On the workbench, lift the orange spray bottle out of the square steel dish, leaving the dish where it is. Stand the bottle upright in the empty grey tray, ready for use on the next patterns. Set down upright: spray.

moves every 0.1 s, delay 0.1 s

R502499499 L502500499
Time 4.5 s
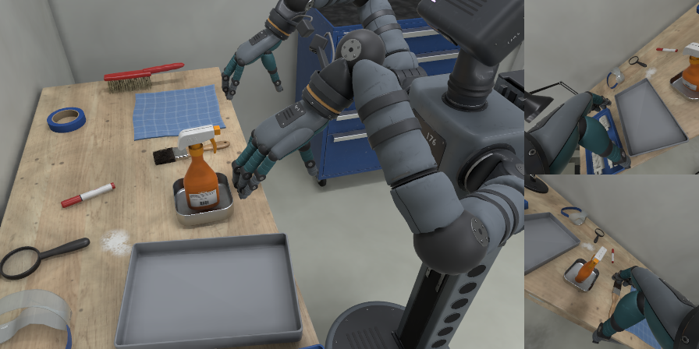C541 R493625463500600500403500476096t515488623i521606624m504606625r487607622l472604602e563587518 L505612373500600500597500525096t515512623i521394624m504394625r487393622l472396602e556602331

R499498497499503501500t500506501i500494501m500494500r500494500l500496502 L502500498
R494497493496507502500t500511501i500489501m500488500r500488500l500491504 L502500496e504498497
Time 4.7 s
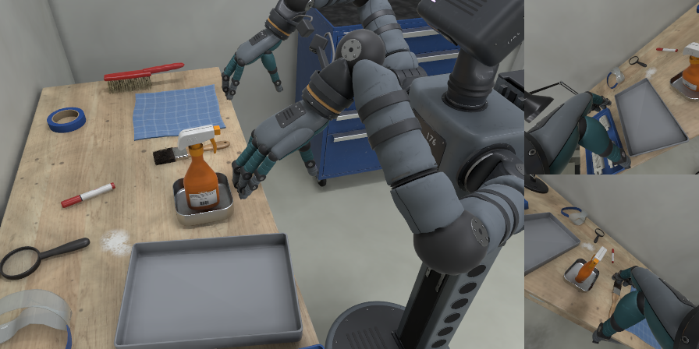C541 R493625463500600500403500476096t515488623i521605624m504606625r487606622l472604602e563587518 L505612373500600500597500525096t515512623i521394624m504394625r487393622l472396602e556602331

R487496487493513504500t500508502i500496501m500496500r500493500l500495503 L503500492e507497494
R481494482489521506500t500520502i500491501m500494500r500494500l500496502 L505499488e509498492
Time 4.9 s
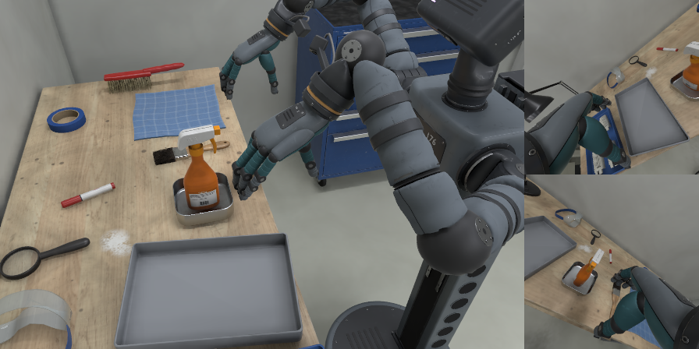C541 R492624462499600497402498481090t515494624i521599626m504600625r488600622l472600605e562586517 L505612372500600500597500525096t515512623i521394624m504394625r487393622l472396602e557601330

R479493479486525508500t500502500i500497500 L505499485e512498490
R478495480486527508500t500509500i500495500r500498500e488482477 L506500482e515498489
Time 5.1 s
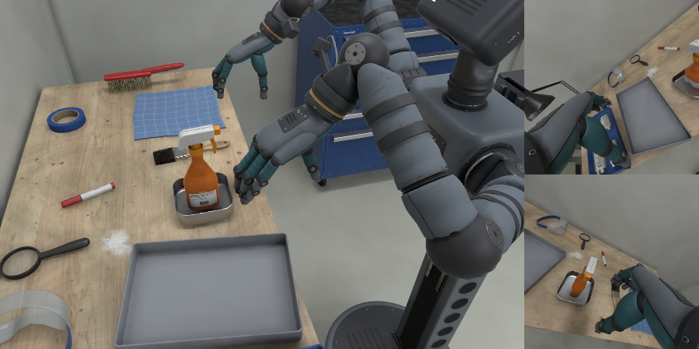C541 R486623456492599487400492502075t515505626i521594626m504597625r488596622l472597606e561581513 L506612369500600500597500525096t515512623i521394624m504394625r487393622l472396602e559601329

R479497481485528508500t501521498i500489500m500493500e480490480 L506500481e516497488
R480498482484528509500t500499500i500499500m500498500e475496482 L506500482e517497489
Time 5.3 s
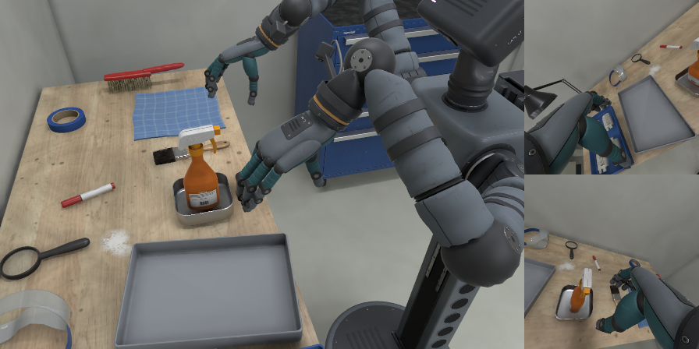C541 R480622452483596480404487523071t515507626i521592626m504594625r488595622l472596607e559577508 L507612365500600500597500525096t515512623i521394624m504394625r487393622l472396602e563600326

R482500484484528509500t500488499i500504499m500501500e472500482 L506499482e515499490
R484502486485528508500i500508499e470503480 L506499482
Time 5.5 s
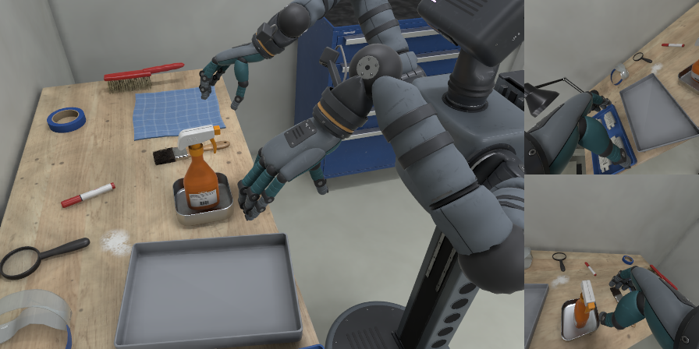C541 R475622447471592474412485544062t515512626i521588626m504591625r488595622l472596607e554576504 L508612361500600500597500525096t515512623i521394624m504394625r487393622l472396602e567599323

R485504488485529508500e468507479 L506499482
R487505489484529509500e467510478 L505500482
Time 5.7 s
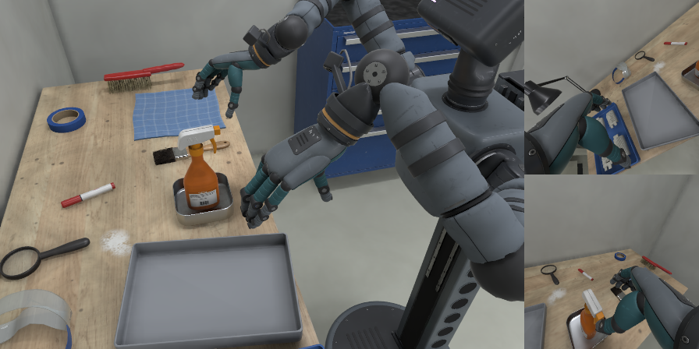C541 R471622444460587471424486564077t515501625i521593625m504593625r488595622l472596607e548577500 L509612357500600500597500525096t515512623i521394624m504394625r487393622l472396602e570600321

R489507491485527508500e469512479 L505500483
R491507494486524507500e473513480 L505500486
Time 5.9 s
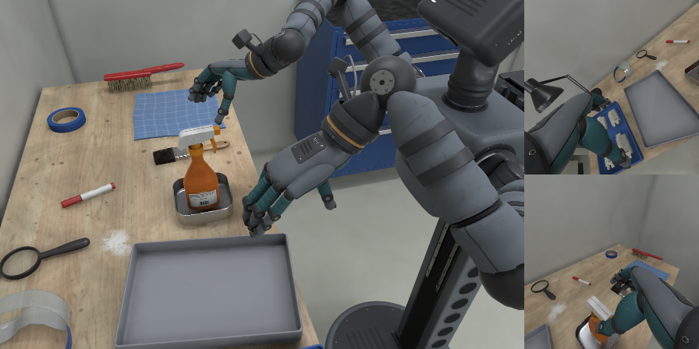C541 R468623442448581471441490580079t515500625i521594625m504594625r488595622l472596607e541579495 L510612353500600500597500525096t515512623i521394624m504394625r487393622l472396602e572601319

R494507496489519506500e478513484 L505500490
R497505498493513504500e483512489 L503499494
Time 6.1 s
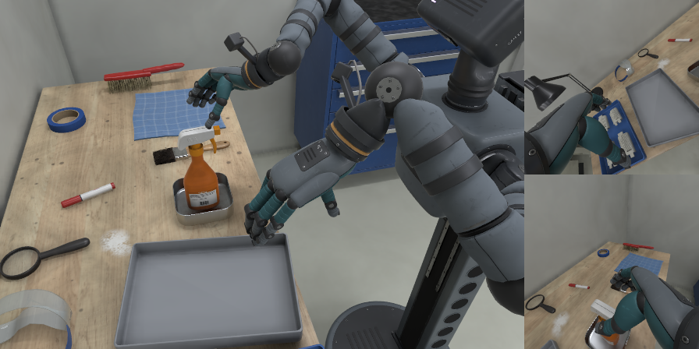C541 R465625440440575473456496590079t515500625i521594625m504594625r488595622l472596607e535582491 L511612350500600500597500525096t515512623i521394624m504394625r487393622l472396602e574602318

R499503500496507502500e489509494 L502499497
R501501500498503501500
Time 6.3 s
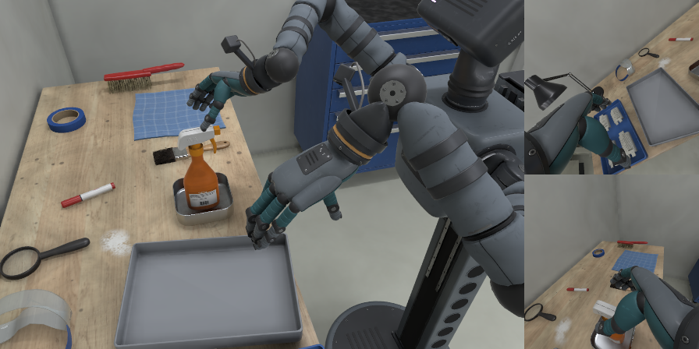C541 R464626440436573475464499593079t515500625i521594625m504594625r488595622l472596607e532584489 L511612349500600500597500525096t515512623i521394624m504394625r487393622l472396602e575602317

hold
hold
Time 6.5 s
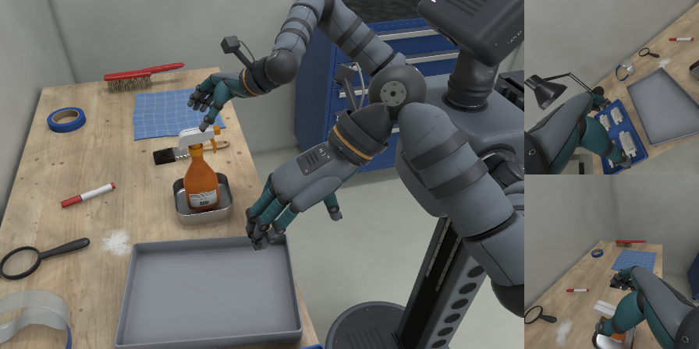C541 R464626440435572476465500594079t515500625i521594625m504594625r488595622l472596607e531585488 L511612348500600500597500525096t515512623i521394624m504394625r487393622l472396602e575602317

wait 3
R502499502 L502499501
hold
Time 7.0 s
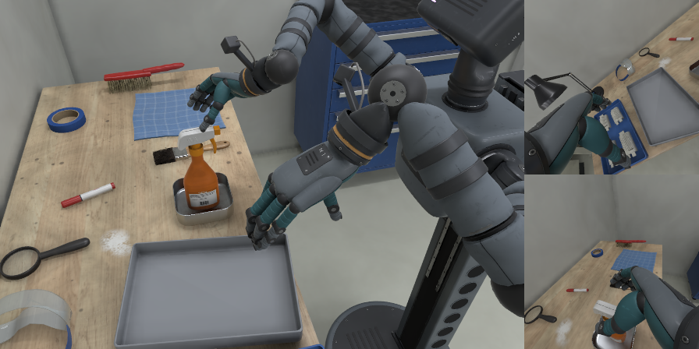C541 R464626440435572476465500594079t515500625i521594625m504594625r488595622l472596607e531585488 L511612348500600500597500525096t515512623i521394624m504394625r487393622l472396602e575602317

hold
hold
